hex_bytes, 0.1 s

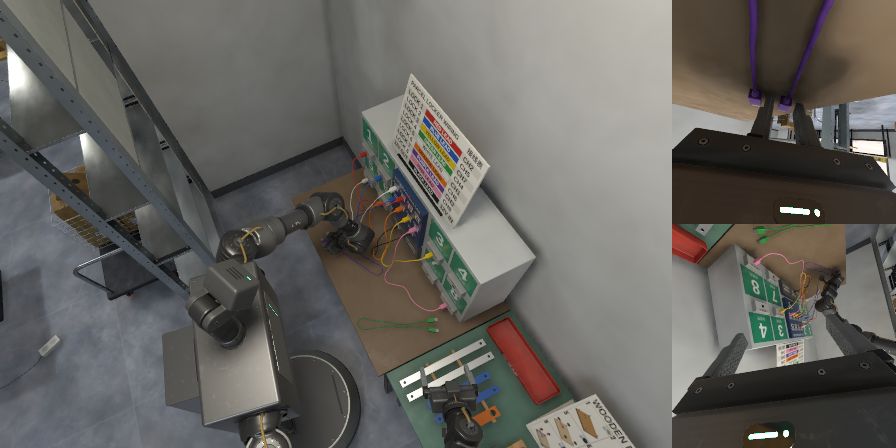R 181 1244 222, -3 57 82, -100 0 -4, 110. L -200 1623 842, -54 74 40, -59 -1 -80, 28. Base. Camera 1643, -9 86 49, 100 10 0

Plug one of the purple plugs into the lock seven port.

800800800800800800000800800800800800800BF3800800800
